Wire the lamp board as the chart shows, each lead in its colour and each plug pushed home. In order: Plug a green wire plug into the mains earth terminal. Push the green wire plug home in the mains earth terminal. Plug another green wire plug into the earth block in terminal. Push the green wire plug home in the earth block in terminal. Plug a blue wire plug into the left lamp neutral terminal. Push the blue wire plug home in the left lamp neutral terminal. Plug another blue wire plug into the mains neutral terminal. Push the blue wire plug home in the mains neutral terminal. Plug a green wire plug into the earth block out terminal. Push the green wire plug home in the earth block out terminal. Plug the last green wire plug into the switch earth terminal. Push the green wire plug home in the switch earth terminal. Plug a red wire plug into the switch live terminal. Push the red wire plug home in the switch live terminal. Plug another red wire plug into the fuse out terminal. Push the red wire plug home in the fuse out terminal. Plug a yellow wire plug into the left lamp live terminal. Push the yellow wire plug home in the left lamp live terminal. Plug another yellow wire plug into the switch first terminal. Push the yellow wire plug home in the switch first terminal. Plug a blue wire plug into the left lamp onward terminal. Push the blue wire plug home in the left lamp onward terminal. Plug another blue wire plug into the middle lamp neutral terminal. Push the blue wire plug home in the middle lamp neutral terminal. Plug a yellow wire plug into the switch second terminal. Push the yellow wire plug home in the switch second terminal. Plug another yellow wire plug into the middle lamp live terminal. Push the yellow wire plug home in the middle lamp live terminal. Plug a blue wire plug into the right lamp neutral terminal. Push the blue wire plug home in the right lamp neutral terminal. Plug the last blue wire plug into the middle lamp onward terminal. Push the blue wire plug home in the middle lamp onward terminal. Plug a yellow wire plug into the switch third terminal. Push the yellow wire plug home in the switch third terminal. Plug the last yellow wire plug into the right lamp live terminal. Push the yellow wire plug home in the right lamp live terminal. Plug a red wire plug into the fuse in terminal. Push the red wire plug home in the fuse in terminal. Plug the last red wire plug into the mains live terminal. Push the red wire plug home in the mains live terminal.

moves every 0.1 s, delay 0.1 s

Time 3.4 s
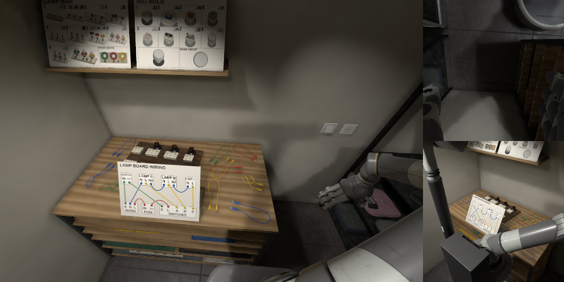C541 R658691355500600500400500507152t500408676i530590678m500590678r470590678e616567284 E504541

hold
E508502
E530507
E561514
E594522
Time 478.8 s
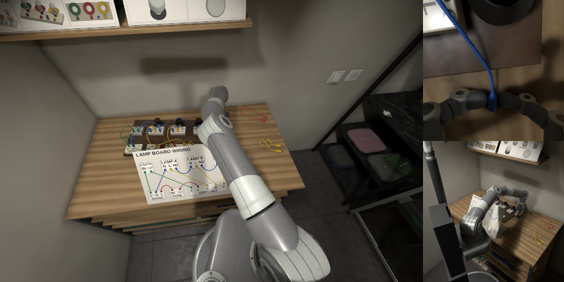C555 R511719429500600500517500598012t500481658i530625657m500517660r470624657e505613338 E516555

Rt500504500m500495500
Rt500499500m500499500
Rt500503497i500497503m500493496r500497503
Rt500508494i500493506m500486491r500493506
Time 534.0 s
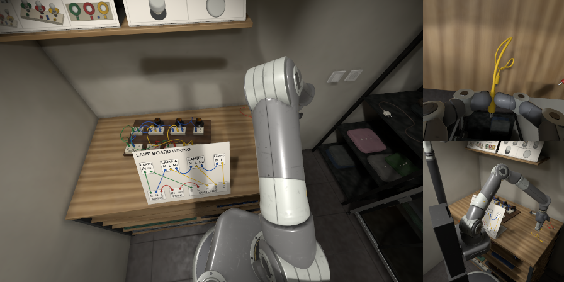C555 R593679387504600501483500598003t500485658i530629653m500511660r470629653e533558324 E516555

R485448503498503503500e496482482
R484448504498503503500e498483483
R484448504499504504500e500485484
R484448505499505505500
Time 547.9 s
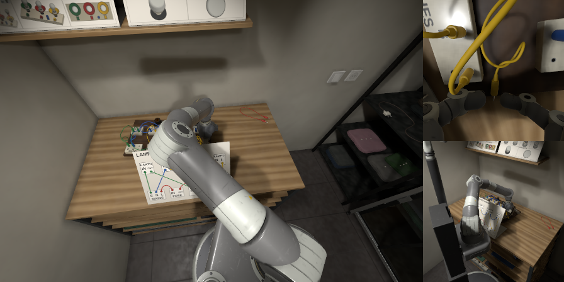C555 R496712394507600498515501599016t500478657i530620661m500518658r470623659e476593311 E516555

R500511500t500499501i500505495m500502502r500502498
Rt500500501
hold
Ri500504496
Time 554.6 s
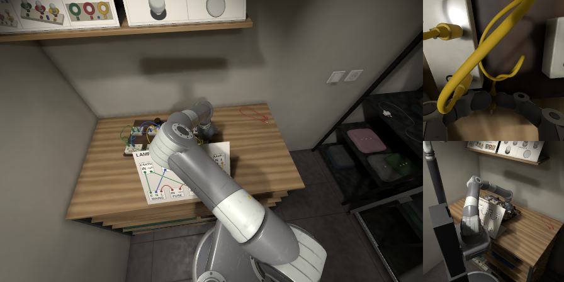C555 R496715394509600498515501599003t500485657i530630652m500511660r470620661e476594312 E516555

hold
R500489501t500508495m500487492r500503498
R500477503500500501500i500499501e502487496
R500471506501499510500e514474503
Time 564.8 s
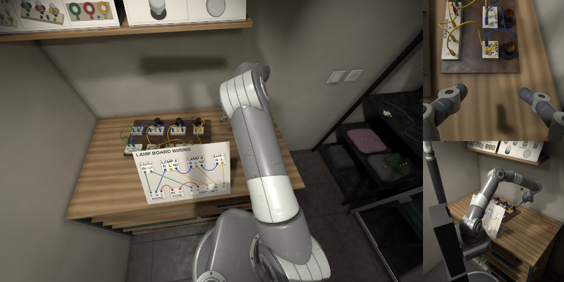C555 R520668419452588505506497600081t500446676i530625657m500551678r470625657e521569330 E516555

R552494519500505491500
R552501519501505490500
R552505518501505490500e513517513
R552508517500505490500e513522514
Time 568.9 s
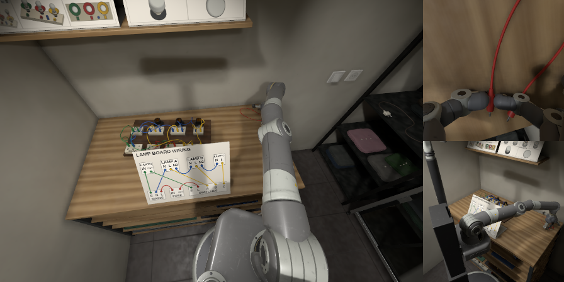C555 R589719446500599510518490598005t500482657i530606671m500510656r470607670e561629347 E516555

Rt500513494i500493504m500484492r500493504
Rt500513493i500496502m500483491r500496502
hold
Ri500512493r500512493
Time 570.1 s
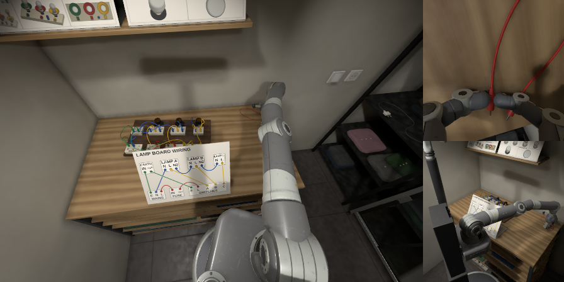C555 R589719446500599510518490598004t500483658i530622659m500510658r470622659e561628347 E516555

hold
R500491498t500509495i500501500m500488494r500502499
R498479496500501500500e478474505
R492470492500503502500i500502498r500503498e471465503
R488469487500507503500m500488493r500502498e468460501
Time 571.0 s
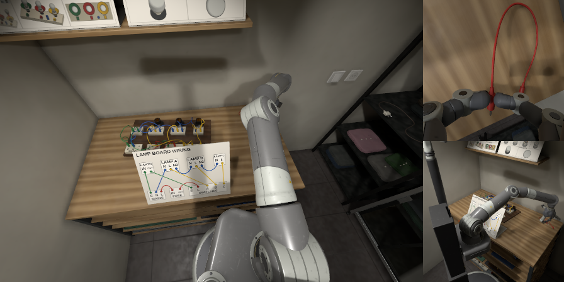C555 R580695435493599512541492591004t500483658i530621660m500511658r470625656e537597345 E516555

R477457473501519508500
R475456472501518508500
R474456473501516507500e473459475
R473458474501513506500e472463473
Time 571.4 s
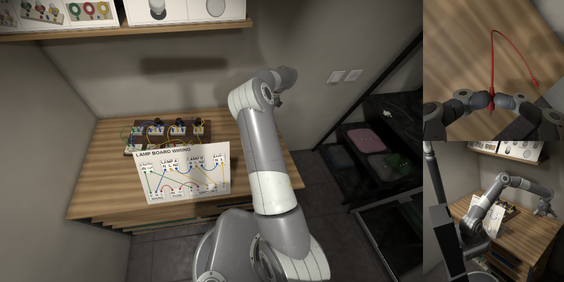C555 R571678424486597518563494578004t500483658i530621660m500511658r470626656e528580337 E516555

R471460475501513505500
R470460474502516505500
R470461473503518505500
R470461473504519505500e469470455
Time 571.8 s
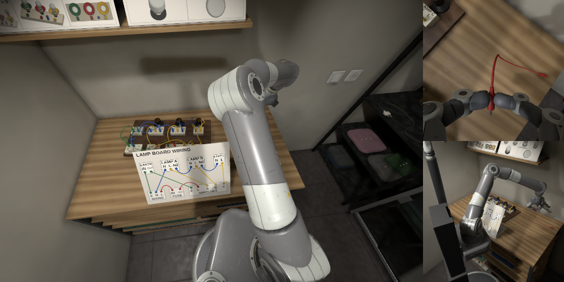C555 R558660412484595526579497561004t500483658i530621660m500511658r470626656e515563322 E516555

R470462474504519504500e470474452
R471464475504519504500e484467446
R474467476504517503500e498463444
R477469478504514502500e505467447
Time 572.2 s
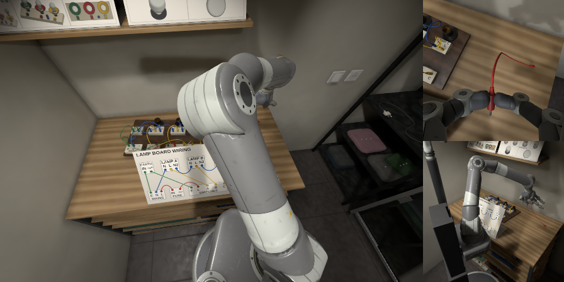C555 R545644401487592538594499535004t500483658i530621660m500511658r470626656e504548300 E516555

R477471480503512502500e506473450
R476473482503511502500e499483456
R478474484503509501500e494490460
R486482490502505500500e497495475
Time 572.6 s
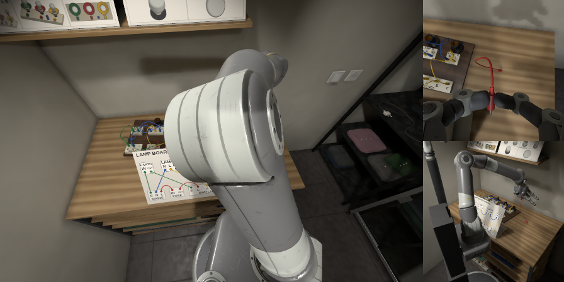C555 R535632392491589545598501517004t500483658i530621660m500511658r470626656e505536277 E516555

R495493497500502500500e500498491
hold
hold
hold
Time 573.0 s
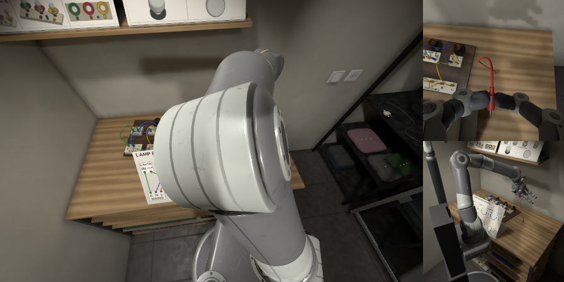C555 R532629390493588546599501514004t500483658i530621660m500511658r470626656e505535271 E516555

hold
hold
R501499501
hold
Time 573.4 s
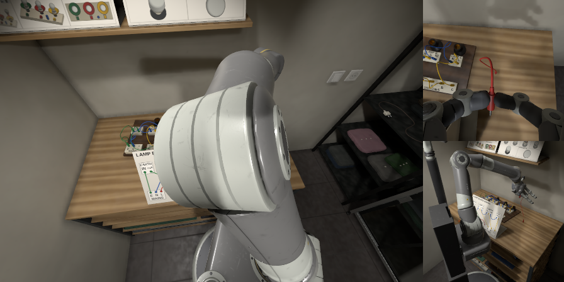C555 R532629390493588546599501514004t500483658i530621660m500511658r470626656e505535271 E516555

R500499500
hold
hold
Re504498499
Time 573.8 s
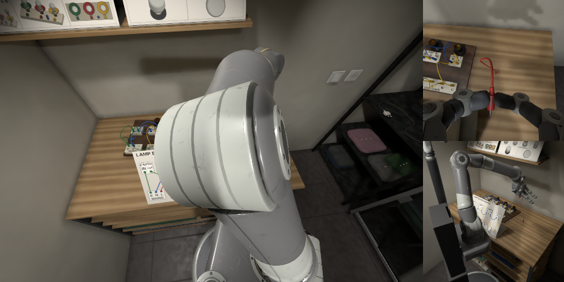C555 R533628390493588546599501514004t500483658i530621660m500511658r470626656e505535271 E516555

Re515492497
Re524488496
Re526488496
Re525490497
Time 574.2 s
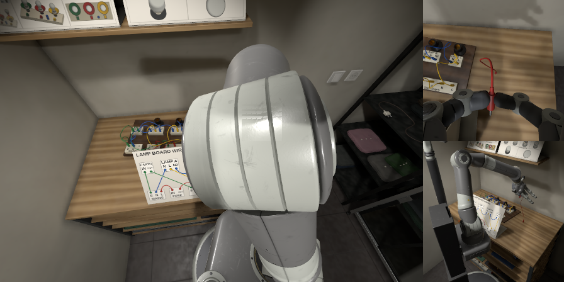C555 R532628390493588546599501514004t500483658i530621660m500511658r470626656e510532270 E516555

Re525491498
Re524492498
Re522494499
Re520495499
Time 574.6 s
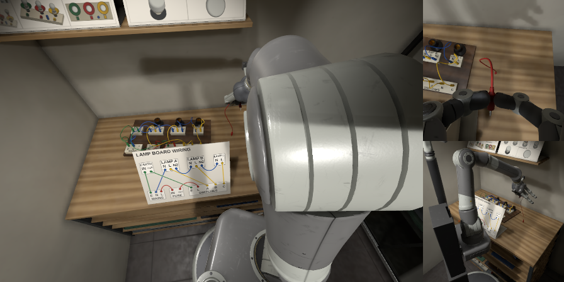C555 R533628390493588546599501514004t500483658i530621660m500511658r470626656e524527269 E516555

Re518495499
Re517496500
Re516497500
Re514498500
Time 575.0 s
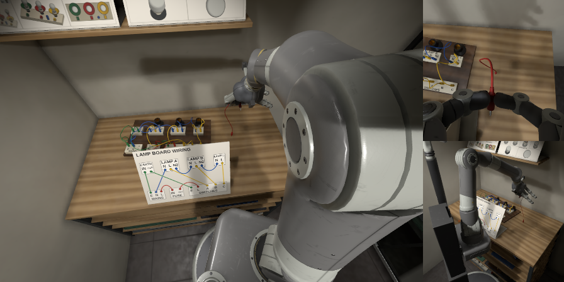C555 R533628390493588546599500514004t500483658i530621660m500511659r470626656e530526269 E516555

Re512498500
Re511499500
Re510499500
hold
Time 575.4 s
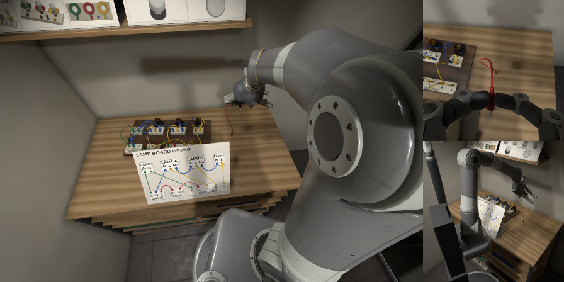C555 R532628390493588546599500514004t500483658i530621660m500511659r470626656e537525269 E516555

hold
hold
hold
hold
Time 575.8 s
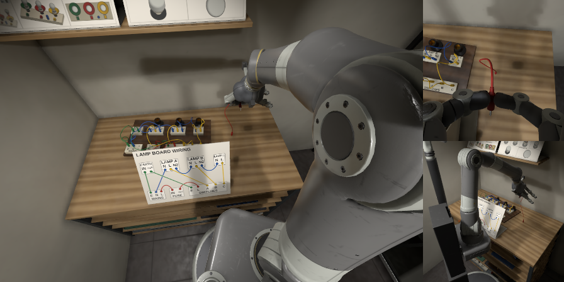C555 R532628390493588546599500514004t500483658i530621660m500511659r470626656e537525269 E516555

hold
R499500500
hold
B500500498
R499500500 B499500497
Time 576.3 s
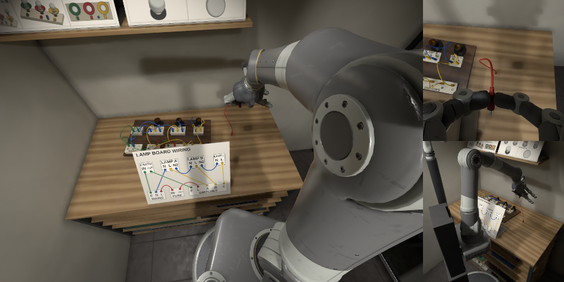C555 R532628390493588546599501514004t500483658i530621660m500511659r470626656e537525269 E516555

B499500496
R498500500500499500500 B499500495
R497500501 B499500494
R497500501500499500500 B499500494
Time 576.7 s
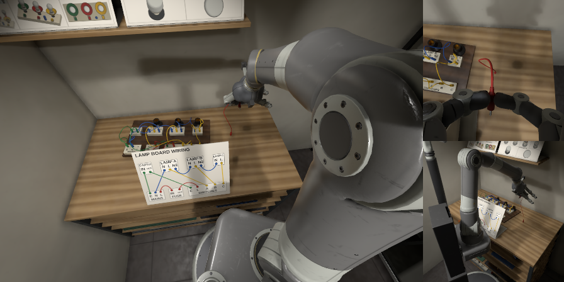C555 R531628390493588546599500515004t500483658i530621660m500511659r470626656e536525269 E516555

R495499500 B499500493
R494499500500499500500 B499500492
R493500501 B499500491
R493500501500498500500 B499500491
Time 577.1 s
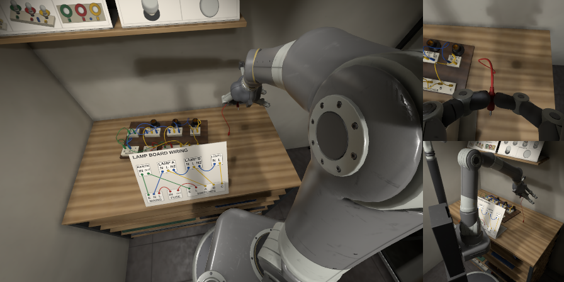C555 R529628391492588546599500516004t500483658i530621660m500511659r470626656e536525270 E516555

R492500501 B498500490
R491500500500498500500 B498500489
R490500500500498500500 B498500489
R489499501500498500500 B498500488
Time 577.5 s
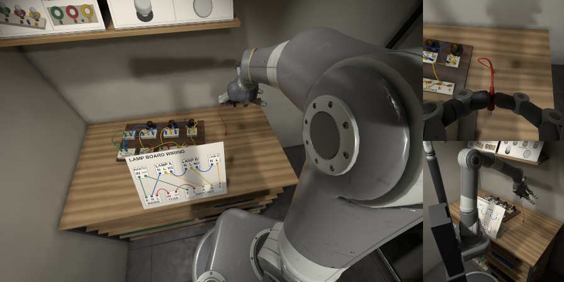C555 R526628391491589546598500519004t500483658i530621660m500511659r470626656e535525270 E516555

R488499501500498500500 B498500487
R488500500500498500500 B498500486
R488500500500497500500 B498500486
R487500500500497500500 B498500485
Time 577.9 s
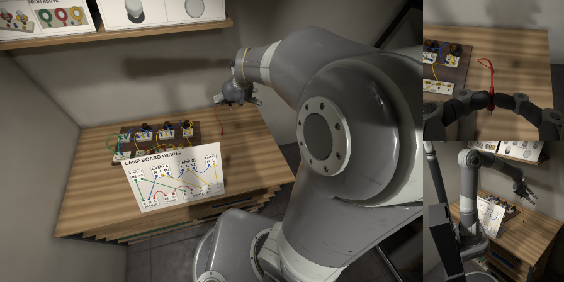C555 R521628391490589545598500522004t500483658i530621660m500511659r470626656e534525271 E516555

R486500500500497500500 B497500484
R486500500500497501500 B497500484
R485500499500497501500 B497500483
R484500499500497500500 B498500483
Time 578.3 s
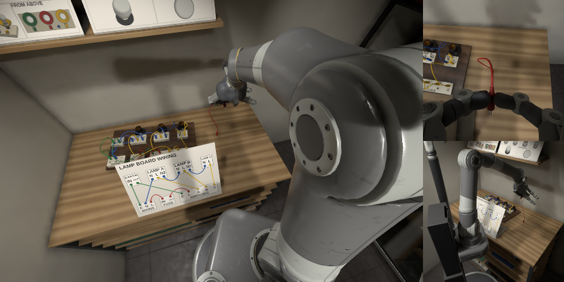C555 R515628391487589545596500526004t500483658i530621660m500511659r470626656e532526271 E516555

R483500499500497500500 B497500482
R483499499500497500500 B497500481
R483499498501496500500 B497500481
R482500498501496500500 B497500480
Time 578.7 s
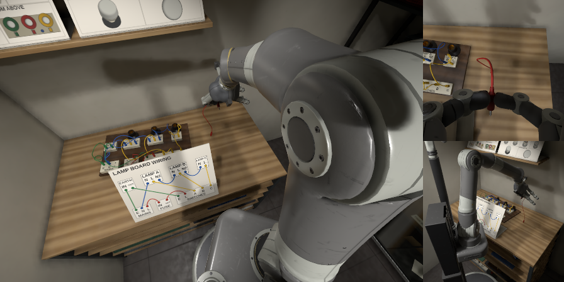C555 R507628391486589544595500531004t500483658i530621660m500511659r470626656e531526272 E516555

R481500498500496500500 B497500480
R480500498500496500500 B497500480
R480500498500496501500 B496500479
R480500497500496501500 B496500478
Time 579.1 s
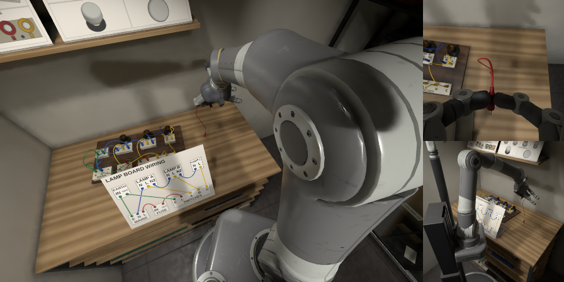C555 R499628390483588544593500537004t500483658i530621660m500511659r470626656e529526272 E516555

R481499496500496500500 B497500478
R480500496500496500500 B497500478
R478500496500496500500 B496500477
R478500495500495500500 B496500477
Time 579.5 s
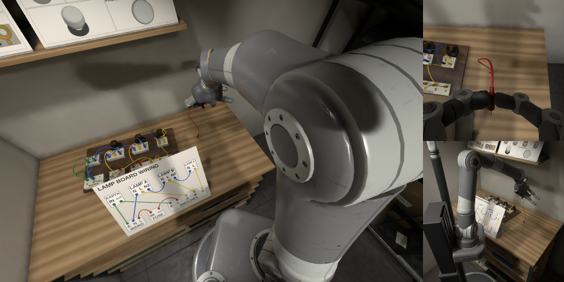C555 R490628388480588542591500542004t500483658i530621660m500511659r470626656e527527272 E516555

R479499494500495500500 B496500477
R479500494500496500500 B496500477
R477500493500496501500 B496500476
R477500493500495501500 B497500476
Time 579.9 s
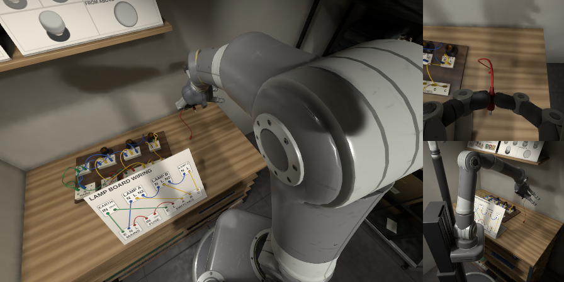C555 R480628386478588541588500548004t500483658i530621660m500511659r470626656e525527272 E516555

R479500493500495500500 B496500476
R478500493500495500500 B496500475
R477499491500495500500 B496500475
R477499491500495500500 B496500475
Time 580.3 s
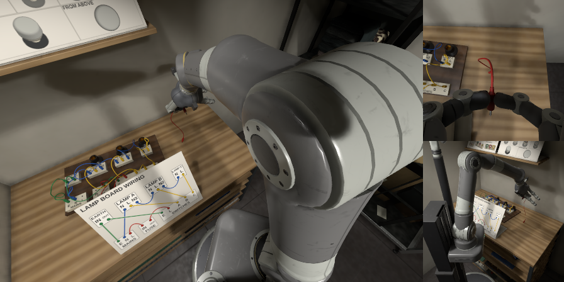C555 R470629383474588539584500555004t500483658i530621660m500511659r470626656e523528272 E516555

R477500491500495500500 B496500475
R478500490500496500500 B496500475
R478500490500496501500 B496500475
R477500489500495501500 B496500475
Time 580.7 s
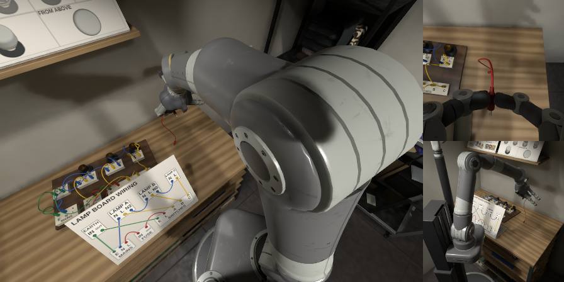C555 R460628379472589537580500561004t500483658i530621660m500511659r470626656e520529272 E516555

R478500489500495500500 B496500475
R478500488500495500500 B496500475
R478499488500495500500 B496500475
R479499488500495500500 B496500476
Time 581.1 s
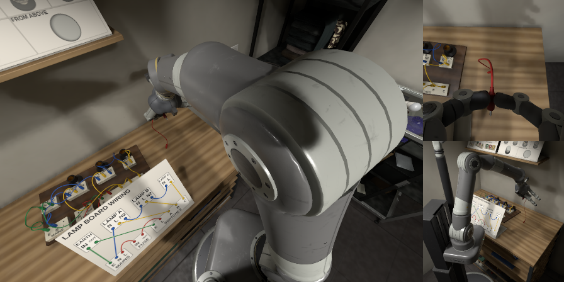C555 R449629373469588535575500566004t500483658i530622660m500511659r470626656e518529271 E516555

R479500487500495501500 B496500476
R479500487500495501500 B496500475
R480500487500495500500 B496500475
R480500486500495500500 B496500476
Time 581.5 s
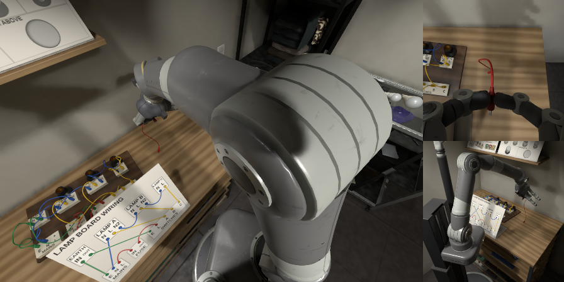C555 R440628368466588533570500572004t500483658i530622660m500511659r470626656e516530271 E516555

R480500485500495500500 B496500476
R481499485500495500500 B496500476
R481499486500495500500 B497500477
R481500485500495500500 B497500477
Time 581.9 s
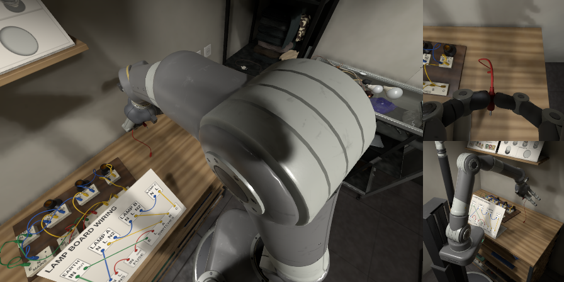C555 R431628361464588530564500577004t500483658i530622660m500511659r470626656e514530270 E516555

R482500485499496500500 B496500477
R483500485499496500500 B496500477
R483499484500495501500 B496500478
R483500485500495501500 B497500479
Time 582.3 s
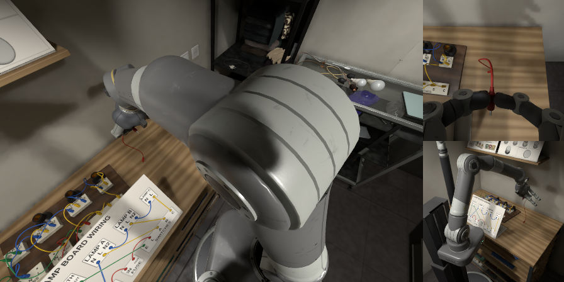C555 R422628354462589527558500582004t500483658i530622660m500511659r470626656e512531269 E516555

R484500485500496500500 B497500479
R485500485500496500500 B497500479
R486500485500496500500 B496500479
R486499485500496500500 B496500480
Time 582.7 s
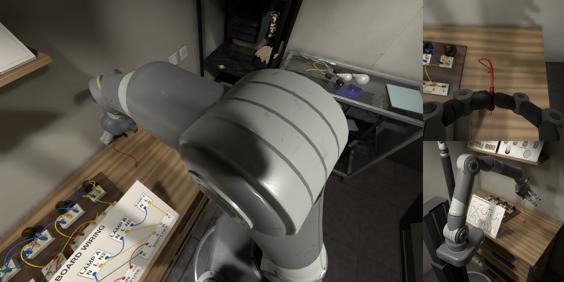C555 R415628348460588524553500585004t500483658i530622660m500511659r470626656e511531268 E516555

R486499484500496500500 B497500481
R486500484500496500500 B497500481
R487500486500496500500e495501495 B497500482
R488500486500496500500e495501495 B497500482
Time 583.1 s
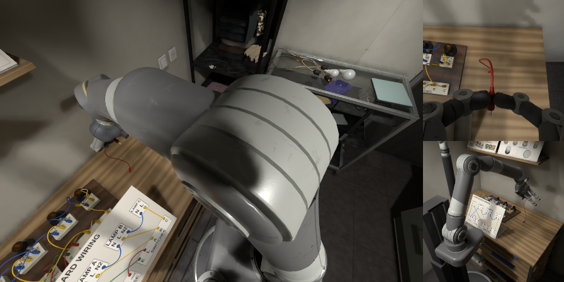C555 R408628340459589522547500588004t500483658i530622660m500511659r470626656e508532267 E516555

R488500485500496501500 B497500483
R489500486500497501500 B497500483
R490499486500497500500 B498500484
R490500486500496500500 B498500485
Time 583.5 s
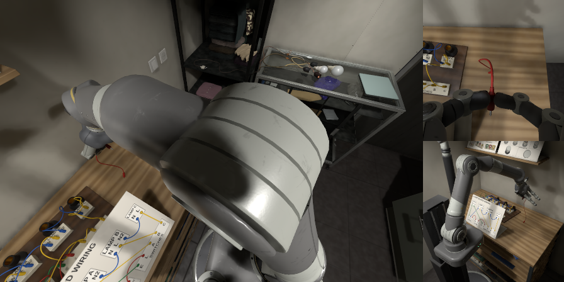C555 R404628335457588520543500590004t500483658i530622660m500511659r470626656e507532266 E516555

R490500487500497500500 B498500486
R491500487500497500500 B498500486
R492499487500497500500 B498500487
R493500489500497500500 B498500487
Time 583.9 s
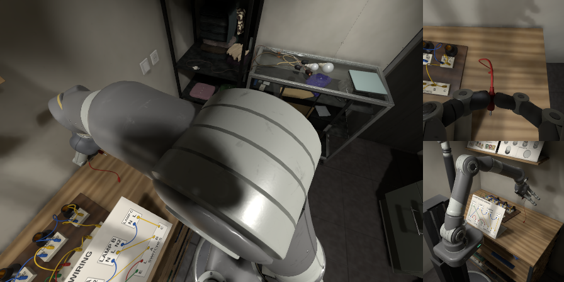C555 R399629328457588518538500593004t500483658i530622660m500511659r470626656e506533265 E516555

R493500489 B498500488
R493500489499498500500 B498500489
R493499489500497500500 B498500490
R494499491500497500500 B498500490
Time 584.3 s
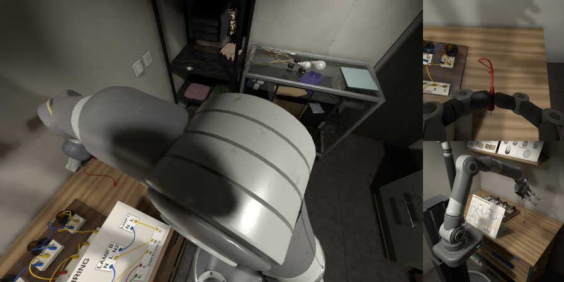C555 R396629323456589515534500594004t500483658i530622660m500511659r470626656e505533264 E516555

R495500491 B498500491
R496500492500498500500 B499500492
R495499492 B499500493
R496499493500498500500 B499500493
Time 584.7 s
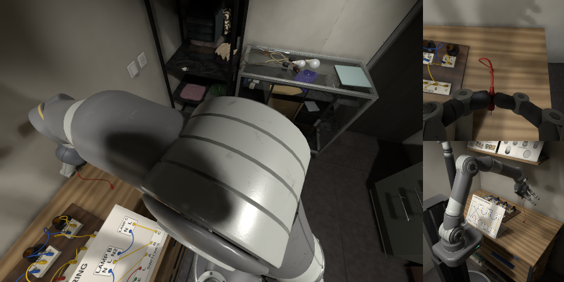C555 R394629319456589514531500595004t500483658i530622660m500511659r470626656e505533263 E516555

R496500493 B499500494
R497500494500499501500 B499500495
R497500494500499501500 B499500496
R498499494500499500500 B500500497
